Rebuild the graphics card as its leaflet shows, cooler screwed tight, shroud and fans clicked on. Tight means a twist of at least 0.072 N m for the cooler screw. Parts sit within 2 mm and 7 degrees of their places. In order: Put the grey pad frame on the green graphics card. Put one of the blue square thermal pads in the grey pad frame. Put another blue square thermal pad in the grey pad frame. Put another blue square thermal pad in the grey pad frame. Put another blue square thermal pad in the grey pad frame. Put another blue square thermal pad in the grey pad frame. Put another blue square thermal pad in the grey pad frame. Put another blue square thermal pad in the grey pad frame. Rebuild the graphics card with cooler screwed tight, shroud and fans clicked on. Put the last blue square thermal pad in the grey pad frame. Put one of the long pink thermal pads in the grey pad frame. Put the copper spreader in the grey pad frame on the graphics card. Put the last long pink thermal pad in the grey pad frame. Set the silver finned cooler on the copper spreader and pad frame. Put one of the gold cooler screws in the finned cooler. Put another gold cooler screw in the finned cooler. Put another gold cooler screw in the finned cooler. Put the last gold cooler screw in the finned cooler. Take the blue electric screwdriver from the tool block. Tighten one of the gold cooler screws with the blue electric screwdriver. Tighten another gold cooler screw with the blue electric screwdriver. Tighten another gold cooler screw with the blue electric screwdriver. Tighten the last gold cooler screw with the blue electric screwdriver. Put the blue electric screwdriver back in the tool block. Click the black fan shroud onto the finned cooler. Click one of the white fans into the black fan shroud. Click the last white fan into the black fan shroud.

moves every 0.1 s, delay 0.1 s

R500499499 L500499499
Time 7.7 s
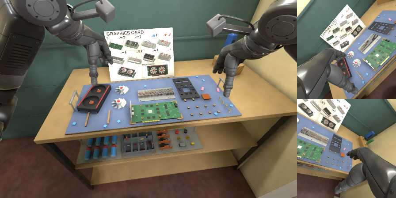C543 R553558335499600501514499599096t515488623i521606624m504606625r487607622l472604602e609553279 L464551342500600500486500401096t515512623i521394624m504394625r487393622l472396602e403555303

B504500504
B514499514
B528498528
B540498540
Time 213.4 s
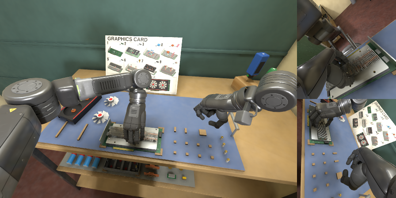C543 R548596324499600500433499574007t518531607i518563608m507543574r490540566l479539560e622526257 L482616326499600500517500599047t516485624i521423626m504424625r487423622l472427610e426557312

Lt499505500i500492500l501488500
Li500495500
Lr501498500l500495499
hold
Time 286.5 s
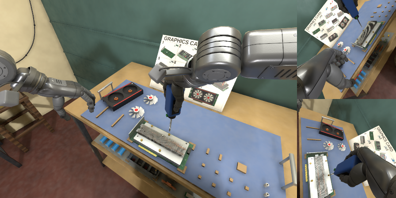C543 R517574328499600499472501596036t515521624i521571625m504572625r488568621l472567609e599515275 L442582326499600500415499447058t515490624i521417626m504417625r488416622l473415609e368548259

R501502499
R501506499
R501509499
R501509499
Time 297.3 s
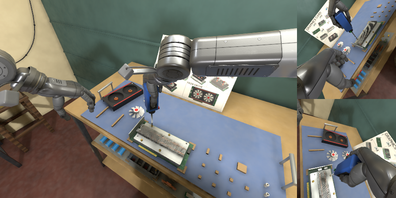C543 R499580339496600499472500596036t514521624i521571625m505572625r487566621l472567609e583519287 L442582326499600500415499447058t515490624i521417626m504417625r488416622l473415609e368548259

R501502499t503536488i499479494m499488496
R501503499
R501504499
R501505499
R501505499500501500500
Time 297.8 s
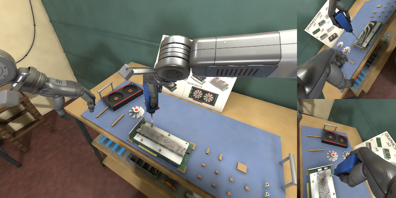C543 R499580339496600499472499596036t515521624i521571625m504572625r487566621l472567609e583519287 L442582326499600500415499447058t515490624i521417626m504417625r488416622l473415609e368548260

hold
hold
hold
hold
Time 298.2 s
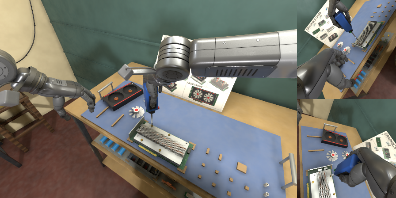C543 R499580339496600500472499596036t515521624i521571625m504572625r487566621l472567609e583519287 L442582326499600500415499447058t515490624i521417626m504417625r488416622l473415609e368548260

R501505499
hold
hold
R502505498
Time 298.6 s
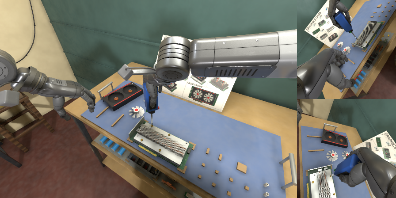C543 R499580339496600500472499596036t515521624i521571625m504572625r487566621l472567609e583519287 L442582326499600500415499447058t515490624i521417626m504417625r488416622l473415609e368548260

R502505498500501500500
hold
R501505499
hold
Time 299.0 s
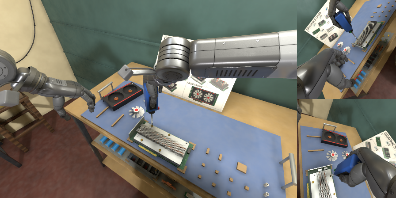C543 R499580339496600500473499596036t515521624i521571625m504572625r487566621l472567609e583519287 L442582326499600500415499447058t515490624i521417626m504417625r488416622l473415609e368548260

R501506499
hold
hold
hold
